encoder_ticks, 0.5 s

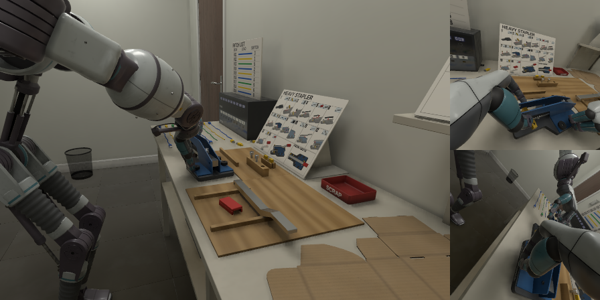R joints 117 66 -121 119 107 -32 -72, 549 -208 40, 25 5 -97, -18 98 0, 0, tips 23 47 152, 26 63 152, 9 54 91. L joints 85 54 -92 135 8 -54 128, 559 -3 104, 12 -69 -71, -99 -16 0, 17, tips 21 -32 153, 23 -84 155, 9 -55 93. Torso joints 464. Camera 533 -1143 385, 14 95 -30, 99 -14 0
3375,2803,676,3406,3269,1684,1231,0,23,47,152,26,63,152,9,54,91,3010,2661,1002,3582,2139,1436,3503,17,21,-32,153,23,-84,155,9,-55,93,464

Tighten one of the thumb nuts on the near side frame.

3374,2800,678,3402,3273,1684,1228,3,22,39,152,24,74,154,9,54,90,3010,2661,1001,3581,2139,1437,3503,17,21,-31,153,23,-84,154,9,-55,93,464
